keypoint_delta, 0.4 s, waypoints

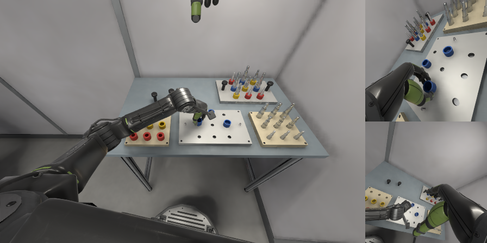R 32 56 325, 0 100 0, 18 0 98, 96, tips 15 -12 123, 21 106 124, 4 106 125, -13 107 122, -28 104 102. L 77 494 413, 1 100 1, -59 1 -80, 27, tips 16 -24 124, 25 -66 126, 6 -65 125, -10 -43 56, -22 -42 51. Base. Camera 551, 0 77 63, 100 0 0

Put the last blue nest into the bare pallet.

R501500500499500500499500500t500500500 L500510500509500512492500488t502485497i498509498m500505498r500500500l500500500 B500500500
